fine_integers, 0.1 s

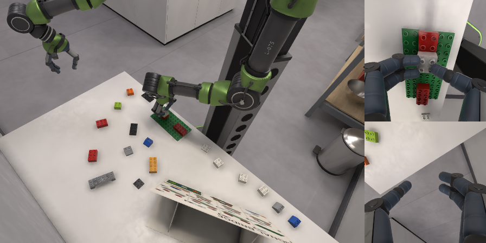R 646 -227 964, -1 0 -100, 100 1 -1, 46, tips 0 -33 146, 12 31 146, -12 31 146. L 265 -14 804, 1 0 -100, -90 -43 -1, 15, tips 0 16 128, 12 -16 130, -12 -16 130. Base. Camera 488 618 1629, -28 -54 -80, -94 33 11
64552,-22688,96364,-22080,-22276,158,4640,0,-3259,14555,1152,3091,14647,-1151,3091,14647,26547,-1436,80414,-26552,16708,-78,1481,0,1632,12788,1152,-1564,13033,-1151,-1554,12983,0,0,0

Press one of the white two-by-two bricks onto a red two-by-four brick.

64604,-22697,96349,-22078,-22273,168,4636,0,-3253,14491,1151,3044,14616,-1152,3044,14616,26491,-1382,79404,-26551,16693,-66,7,0,892,12427,1152,-895,12714,-1151,-1002,12738,-2,-4,0
